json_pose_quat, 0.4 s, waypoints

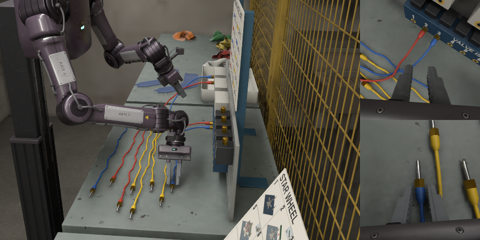R 470 -251 16, -1 -55 -84, -100 1 0, 20. L 478 74 213, 47 26 -84, 48 -88 0, 20. Base. Camera 545 -1401 771, -4 91 -42, 100 6 2
{"right": {"position": [0.470, -0.251, 0.016], "rotation": [0.204, 0.673, -0.682, 0.199], "gripper": 0.020}, "left": {"position": [0.478, 0.074, 0.213], "rotation": [0.072, -0.929, -0.238, -0.273], "gripper": 0.020}, "base": [0.000, 0.000, 0.000]}

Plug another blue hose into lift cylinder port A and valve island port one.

{"right": {"position": [0.470, -0.252, 0.013], "rotation": [0.203, 0.676, -0.680, 0.200], "gripper": 0.000}}
